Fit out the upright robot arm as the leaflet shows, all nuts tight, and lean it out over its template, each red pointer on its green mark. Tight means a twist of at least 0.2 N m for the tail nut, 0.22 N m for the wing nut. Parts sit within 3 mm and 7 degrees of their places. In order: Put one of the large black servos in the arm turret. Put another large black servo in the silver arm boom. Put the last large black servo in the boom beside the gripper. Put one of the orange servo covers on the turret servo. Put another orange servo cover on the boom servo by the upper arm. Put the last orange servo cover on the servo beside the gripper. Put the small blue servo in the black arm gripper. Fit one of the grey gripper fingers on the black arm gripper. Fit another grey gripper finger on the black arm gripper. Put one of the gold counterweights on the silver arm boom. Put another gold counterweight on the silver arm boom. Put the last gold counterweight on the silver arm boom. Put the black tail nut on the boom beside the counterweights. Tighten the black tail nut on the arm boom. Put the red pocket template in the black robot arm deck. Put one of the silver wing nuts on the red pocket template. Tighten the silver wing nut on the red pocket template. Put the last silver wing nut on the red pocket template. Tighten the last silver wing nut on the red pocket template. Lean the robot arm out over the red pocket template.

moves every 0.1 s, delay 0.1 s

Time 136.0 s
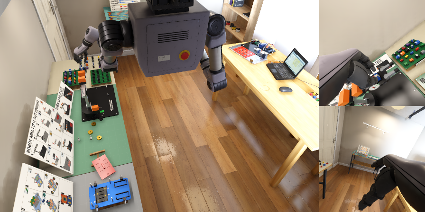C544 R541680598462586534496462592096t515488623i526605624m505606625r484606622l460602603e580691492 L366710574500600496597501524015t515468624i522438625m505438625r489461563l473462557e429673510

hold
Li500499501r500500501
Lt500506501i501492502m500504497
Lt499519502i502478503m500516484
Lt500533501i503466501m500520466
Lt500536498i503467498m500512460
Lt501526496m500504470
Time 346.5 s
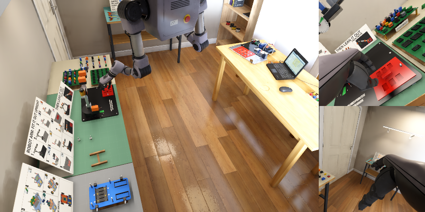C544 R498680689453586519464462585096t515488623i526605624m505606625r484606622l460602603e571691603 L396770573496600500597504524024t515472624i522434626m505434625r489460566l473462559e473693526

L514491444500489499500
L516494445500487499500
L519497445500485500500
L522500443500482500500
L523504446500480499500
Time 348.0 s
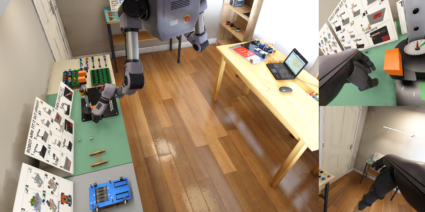C544 R498680689453586519464462585096t515488623i526605624m505606625r484606622l460602603e571691603 L398773496499600500565501576024t515472624i522434626m505434625r489460566l473462559e468676476

L488500491500500500500
hold
hold
hold
hold
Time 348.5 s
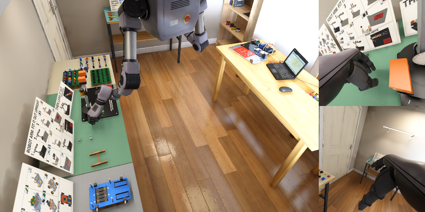C544 R498680689453586519464462585096t515488623i526605624m505606625r484606622l460602603e571691603 L394773493499600500565501576024t515472624i522434626m505434625r489460566l473462559e463675473

hold
Lt500504501i500495501m500503499
Lt500515502i502483502m500514488
Lt500528501i503470501m500523469
Lt500533498i503469498m500518461
Lt500526497i502478497m500507468
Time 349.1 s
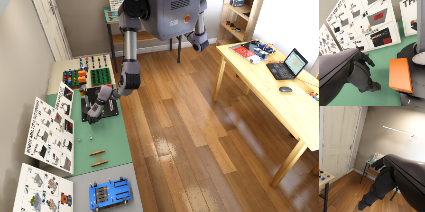C544 R498680689453586519464462585096t515488623i526605624m505606625r484606622l460602603e571691603 L394773493499600500565501576045t515492626i524410628m505453603r489460566l473462559e463675473

Lm500502482
hold
Lm500500494
hold
L500499499t501499500i500501500
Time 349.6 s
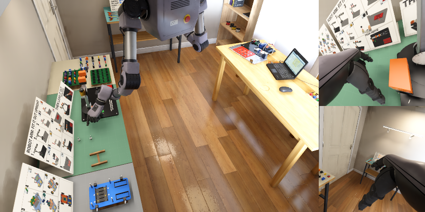C544 R498680689453586519464462585096t515488623i526605624m505606625r484606622l460602603e571691603 L394773493499600500565501576070t515512623i526397625m505457576r489460566l473462559e463675473

L500499491t500496501i499505500
L501499481t500492501i499507500
L503497470t500490501i499507499
L505494463t500489501
L503494459500496500500t500490497i499506497
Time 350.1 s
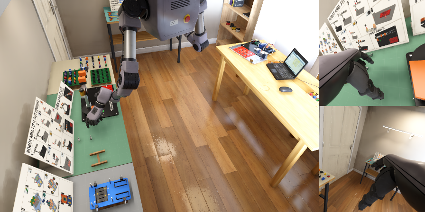C544 R498680689453586519464462585096t515488623i526605624m505606625r484606622l460602603e571691603 L395772484499600500565501576056t515503624i525408626m505456574r489460566l473462559e462671469

L500496459500490499500t500489491i499507493
L496499466500487499500t500489487i499509489
L495501471500487500500t500490487i499509487
L496504481500491500500t500490492i499510491
L497505488500495500500t500490496i499510495
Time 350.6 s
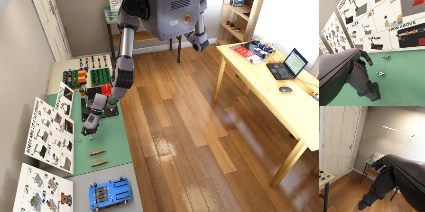C544 R498680689453586519464462585096t515488623i526605624m505606625r484606622l460602603e571691603 L394771465499600500551500586031t515485611i524421612m505456574r489460566l473462559e457663461

L498504495t500491499i499510499
L499503497t501496499i500504499r500500499
L499501499499499499500t500502500i500501500r500501500
Lt500499500i500501500
L500500500500500500500i500502500
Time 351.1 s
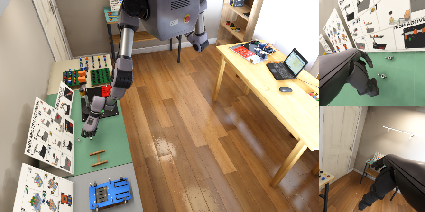C544 R498680689453586519464462585096t515488623i526605624m505606625r484606622l460602603e571691603 L393773463500600500547500588019t516478608i523430610m505456574r489460566l473462559e455664462

Lt500498499i500504499r500499500
Lt500493497i499509496m500500497r500499498l500500498
Lt500499500i500500501m500501500r500499500l500500501
L500501500i500497501m500500501l500500501
L498506501
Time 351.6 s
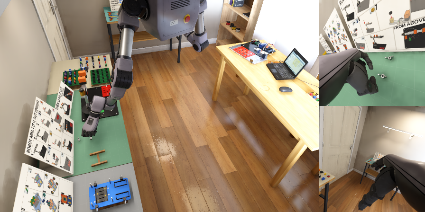C544 R498680689453586519464462585096t515488623i526605624m505606625r484606622l460602603e571691603 L393773463500600500548500588011t516473607i522436609m505457573r489460565l473463559e455664462

L495512502
L494517503
L496520502
L498519502
L499517501t500498500i500501500
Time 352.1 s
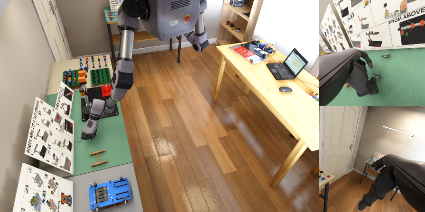C544 R498680689453586519464462585096t515488623i526605624m505606625r484606622l460602603e571691603 L391781464500600500548500588015t515475608i523432609m505456574r489459566l473462560e455670468

L500512500
L501508500t501496499i500504499m500500498r500500498l500500498
L500504500t500501500i500500501m500501500r500501500l500500499
Lt500499499i500502499m500500499
Lt499502500i500500501m500500501l500500501
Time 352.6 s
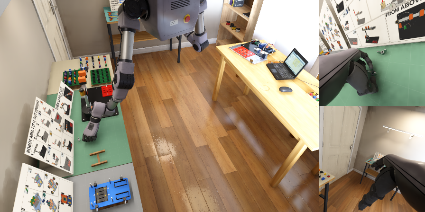C544 R498680689453586519464462585096t515488623i526605624m505606625r484606622l460602603e571691603 L391786464500600500548500588012t516472608i523434610m505457574r489460565l473462558e455675474

Lt500499500i500502499
Lt500497500i500504499m500500499r500499498l500500499
L500500500t500498500i500502500m500500501r500499500l500500501
Lt500496501i500504501r500500501
Li500504501m500500501l500500501
Lt500497500i500505500
Lt500497500i500505500
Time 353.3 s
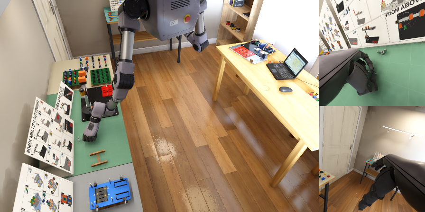C544 R498680689453586519464462585096t515488623i526605624m505606625r484606622l460602603e571691603 L391786464500600500548500588006t516469609i522440610m505456575r489460566l473462560e455675474

Lt500497500
Lt500497500
Lt500496500
Lt500499499i500503499m500500499r500500499
Lt501497498i500505498m500500497r500500498l500500498
Li500505497r500500497
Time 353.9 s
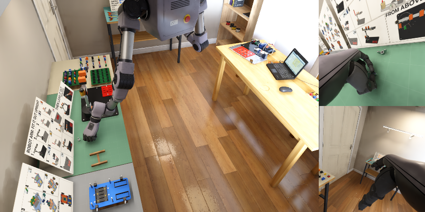C544 R498680689453586519464462585096t515488623i526605624m505606625r484606622l460602603e571691603 L391786464500600500548500588001t515466609i522444610m505456574r489460566l473462560e455675474

Lt501495498i500505497m500500497r500500497l500500497
Li500506497m500500497r500500497
Lt501494497m500500497r500500497l500500498
Lt501493497i500507497m500500497r500500497l500500498
L500499500
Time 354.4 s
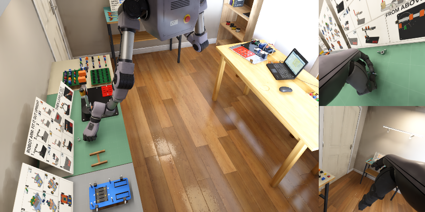C544 R498680689453586519464462585096t515488623i526605624m505606625r484606622l460602603e571691603 L391786464500600500548500588001t515466609i522445610m505456569r489460561l473462556e455675474

L500492500t501492497i499507496m500500497r500499497l500500498
L500484502
L506482515t501493497m500500497r500499498l500499498
L515486532500499500500m500500497r500499498l500499498
L523490548500497500500t501494497m500499498
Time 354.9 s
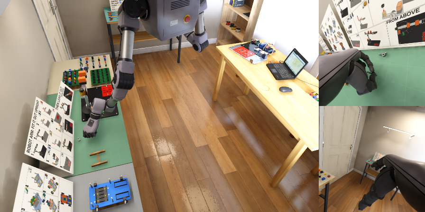C544 R498680688453586519464462585096t515488623i526605624m505606625r484606622l460602603e571691603 L393779468500600500547500588001t515466609i522445610m505456565r488459558l473462553e456672470

L527492555500495500500i499506496m500499498r500499499l500499498
L527493559501493500500r500499499
L527493560501492499500l500499499
L522493560500490499500l500499500
L518493562500489500500
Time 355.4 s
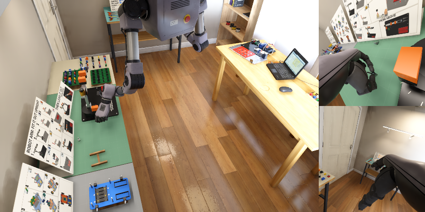C544 R498680688453586519464462585096t515488623i526605624m505606625r484606622l460602603e571691603 L406775497500600500537500593001t515466609i522445610m505455563r488457556l472461551e468678478

L511495563500489500500
L505497564500489500500
L498499566500489500500
L493500564500489499500
L488500565500490499500
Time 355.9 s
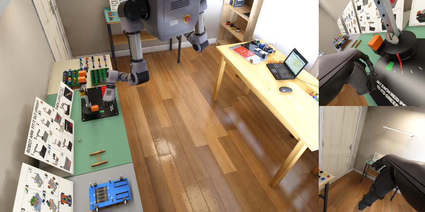C544 R498680688453586519464462585096t515488623i526605624m505606625r484606622l460602603e571691603 L409773531500600500517500598001t515466609i522445610m505455563r488457556l472460551e472690505

L485500563500492500500
L486502556500493500500
L488504551500493500500
L490505542500494500500t501493497
L491505535501496500500
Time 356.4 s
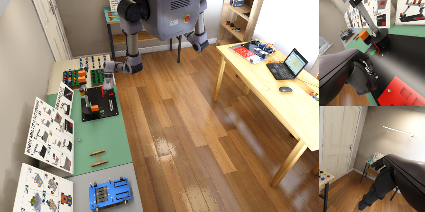C544 R498680689453586519464462585096t515488623i526605624m505606625r484606622l460602603e571691603 L402774561500600499503501600001t515466609i522445610m505455563r488457556l472460551e460693536

L494506523501497500500
L496506514500497500500
L499505506
L499502502
L500501500
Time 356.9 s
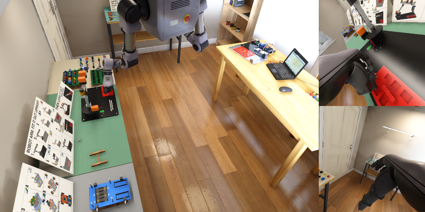C544 R498680689453586519464462585096t515488623i526605624m505606625r484606622l460602603e571691603 L399777570500600500498500600001t515466609i522445610m505455563r488457556l472460551e452690549

hold
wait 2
L501501499
L501504499501500500500
L502506498502499501500
L501506499
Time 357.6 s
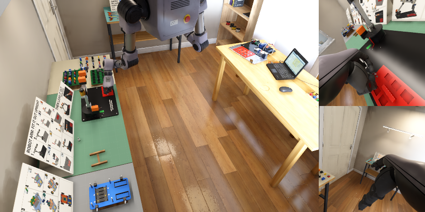C544 R498680689453586519464462585096t515488623i526605624m505606625r484606622l460602603e571691603 L399778570500600501498499600001t515466609i522445610m505455563r488457556l472460551e452690549

L500505499
L499505501
L500506500
L500505500
L500503499
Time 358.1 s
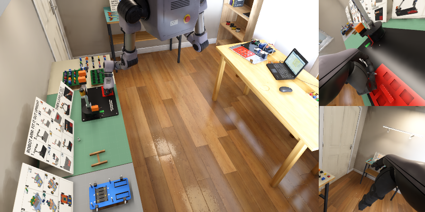C544 R498680689453586519464462585096t515488623i526605624m505606625r484606622l460602603e571691603 L400781570499600501497499600001t515466609i522445610m505455563r488457556l472460551e452690549

L500500500
L500500499i500507497
Lt502492496
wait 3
Lt501494497i499505497
L500500499t500498499i500502499
Lt500501500i500499500
hold
Lt500501500i500498500
Lt500501500i500498500
Lt500504500i500496500
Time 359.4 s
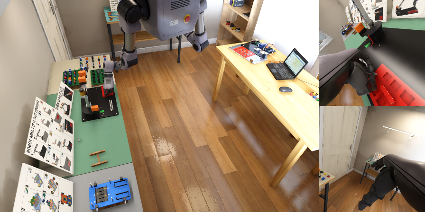C544 R498680689453586519464462585096t515488623i526605624m505606625r484606622l460602603e571691603 L400781569499600501497499600003t515468609i522444610m505455563r488457556l472460551e452690549

Lt500505500i500493500m500501503r500501503l500501502
Lt500503500m500501506r500502506l500502505
Lt500500499r500503507l501502506
L500500500500504500500t500498500i500499500m500500506r500501506l500501505
L500500500502524499500m500500506r500500504l500501503
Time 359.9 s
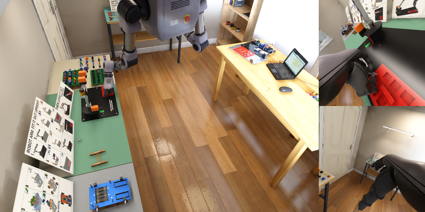C544 R498680689453586519464462585096t515488623i526605624m505606625r484606622l460602603e571691603 L400781569499600501497499600010t515472609i522437610m505456568r489460561l473462556e452690549

L500502501503545498500r500500503l500500502
L501502499502556498500m500500503r500500502
L499500500501557499500l500500501
L498499499501558500500
L499500499501558501500
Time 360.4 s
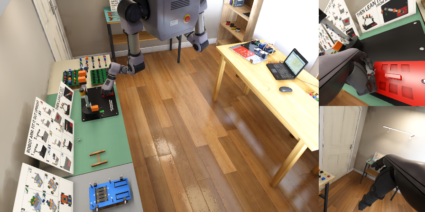C544 R498680689453586519464462585096t515488623i526605624m505606625r484606622l460602603e571691603 L399781570505600503566495575008t515470609i522437610m505457574r489460566l473462559e465693536

L498500499501558501500
L498499500501558500500
L498499500501554500500
L498499500502549500500
L498499500502544500500
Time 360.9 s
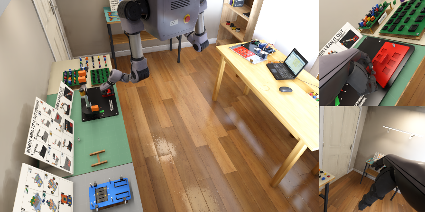C544 R498680689453586519464462585096t515488623i526605624m505606625r484606622l460602603e571691603 L399781569506600497598494481009t515470609i522437610m505457574r489460566l473463559e471693516

L498497501501542500500t500499499i500501499
L499497501501540500500i500502499
L499497502501542500500
L499498502501543499500
L500499502500545499500i500503499
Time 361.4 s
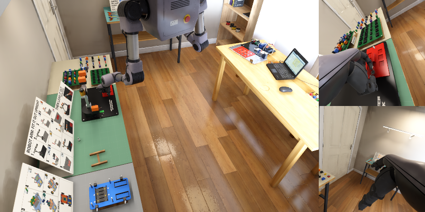C544 R498680689453586519464462585096t515488623i526605624m505606625r484606622l460602603e571691603 L398781569502600495557494418008t516470608i522436610m505457574r489460566l473463559e463691506

L500501502500549499500
L501502502500550498500
L500497500501519498500i500502499
L500492498501478499500
L502491496500455499500i500499500
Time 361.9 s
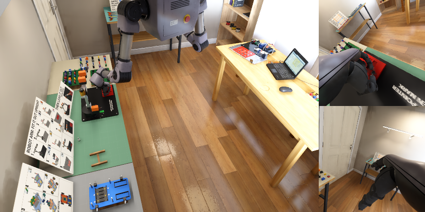C544 R498680689453586519464462585096t515488623i526605624m505606625r484606622l460602603e571691603 L397780571499600494489494401007t516470608i522439609m505457574r489460566l473463559e447690506

L501492499500452500500
L500493500500454501500
L501496500500454501500
L502499499500456501500
L501500500500455501500
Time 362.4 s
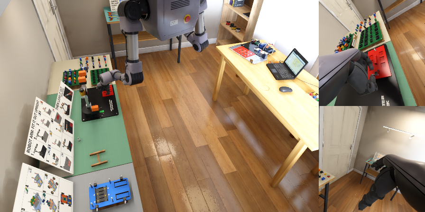C544 R498680689453586519464462585096t515488623i526605624m505606625r484606622l460602603e571691603 L398777569504600495566493425007t516469608i522438609m505457574r489460566l473463559e465691504

L501501501500453501500
L501500502500450501500
L502500501499446501500
L501500501499443501500
L501500501499441501500
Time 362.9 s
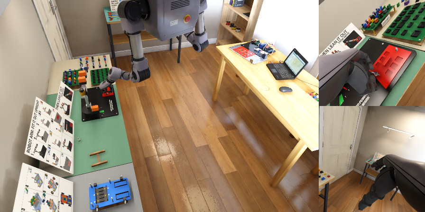C544 R498680689453586519464462585096t515488623i526605624m505606625r484606622l460602603e571691603 L399777569507600500600493503007t516469608i522438609m505457574r489460566l473463559e473693517

L501499501499441501500
L501499501498441501500
L501499502498440500500
L501499503499441499500
L501499502499442499500
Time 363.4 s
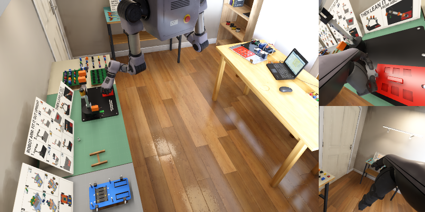C544 R498680689453586519464462585096t515488623i526605624m505606625r484606622l460602603e571691603 L400777569502600506545494589007t516469608i522438609m505457574r489460566l473463559e463693538

L500500502498458499500
L500503501498476499500
L500509500499490499500
L500513500500497500500
L501509501
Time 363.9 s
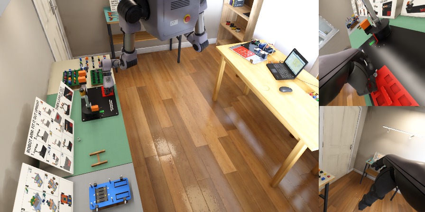C544 R498680689453586519464462585096t515488623i526605624m505606625r484606622l460602603e571691603 L400779570499600505482495598007t516469608i522438609m505457574r489460566l473463559e450690548

L501503501
hold
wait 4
L499500501
hold
hold
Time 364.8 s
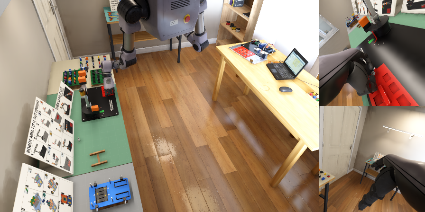C544 R498680689453586519464462585096t515488623i526605624m505606625r484606622l460602603e571691603 L400781570499600505482495598007t516469608i522438609m505457574r489460566l473463559e449690550

hold
L500501499500525500500
L500501498500549500500
L502501497500560500500
L499500498500562500500t500501500
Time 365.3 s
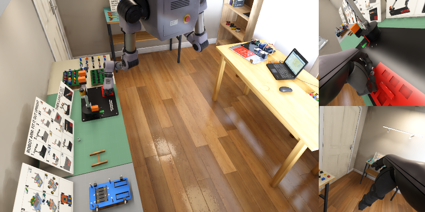C544 R498680689453586519464462585096t515488623i526605624m505606625r484606622l460602603e571691603 L400781570501600505515495599007t516469608i522438609m505457574r489460566l473463559e455691546

L498500498500562500500
L498500498500561501500
L498500498501561501500t499500501i500500501
L498499498501561500500
L499499499501556500500
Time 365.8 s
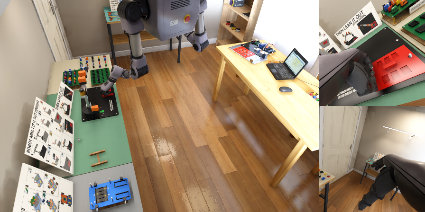C544 R498680689453586519464462585096t515488623i526605624m505606625r484606622l460602603e571691603 L399782570506600501595494530009t516471608i522437609m505457574r489460566l473463559e470693525

L499499500501551501500t499499500i500501500
L499499500501547501500
L499498500501544500500i500501499
L499498500501540499500
L499498501501541500500t499499499
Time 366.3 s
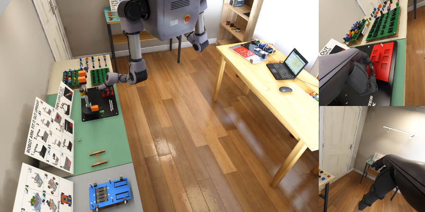C544 R498680689453586519464462585096t515488623i526605624m505606625r484606622l460602603e571691603 L398781569504600496582494443009t515470609i522436611m505457574r489460566l473463559e468692510

L499498502501543500500i500502499
L500498502501543499500
L500500502500547499500i500503498
L500501502500551499500
L500499502501535499500t501500500
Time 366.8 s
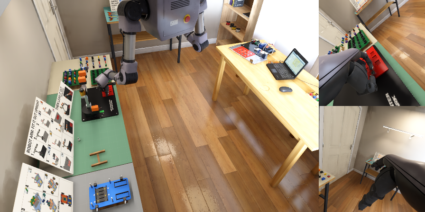C544 R498680689453586519464462585096t515488623i526605624m505606625r484606622l460602603e571691603 L398781570500600494518494402008t515469608i522437610m505457574r489460566l473463559e453690504

L500494500501494499500
L501492498500462499500i500500501
L502492498500453499500i500499501
L501492499501452500500
L500494500501455501500
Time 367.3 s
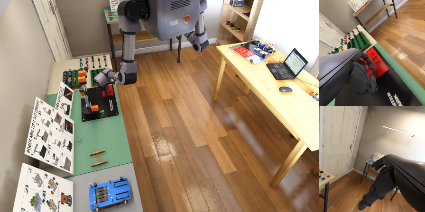C544 R498680689453586519464462585096t515488623i526605624m505606625r484606622l460602603e571691603 L398778570502600494532493405007t516469608i522439609m505457574r489460566l473463559e456690503

L501498499500455501500i500499500
L501500499499455501500
L502500500500454501500
L501500501500452502500
L501500501499448501500
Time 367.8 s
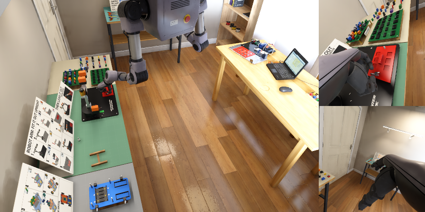C544 R498680689453586519464462585096t515488623i526605624m505606625r484606622l460602603e571691603 L398777569506600498591493459007t516469608i522437609m505457574r489460566l473463559e471692510

L501499501499445501500
L502499501499441501500
L502500501499441501500
L501500502499440501500
L501500501499440500500
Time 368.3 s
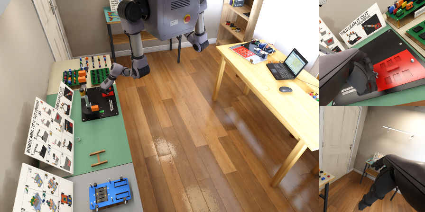C544 R498680689453586519464462585096t515488623i526605624m505606625r484606622l460602603e571691603 L399777570505600504583494555007t516469608i522437609m505457574r489460566l473463559e470693528

L502500502499441499500
L501499502499439499500
L500499502498451499500
L499501501498470499500
L501507500499485499500
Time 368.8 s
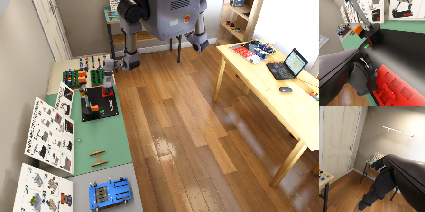C544 R498680689453586519464462585096t515488623i526605624m505606625r484606622l460602603e571691603 L400777571499600506495494600007t516469608i522437609m505457574r489460566l473463559e454691546

L500512499
L500512499500512499500
L499506499500537500500
L501502499500553500500
L501500498500560500500
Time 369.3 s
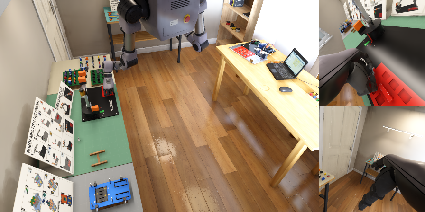C544 R498680689453586519464462585096t515488623i526605624m505606625r484606622l460602603e571691603 L399781570500600505505495600007t516469608i522437609m505457574r489460566l473463559e453691547

L499500498500561500500
L499500498500561501500i500501500
L498500499501561501500t499500500
L498500499501562500500
L498499500501558500500
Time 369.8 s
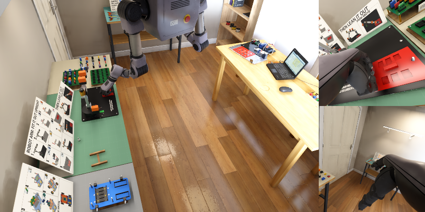C544 R498680689453586519464462585096t515488623i526605624m505606625r484606622l460602603e571691603 L399782570506600501592494540008t516470608i522437610m505457574r489460566l473463559e469693527

L499499500501553501500
L499499500501548501500t499499500
L499498500501544500500i500501500
L498497501501541500500
L498496501501540500500
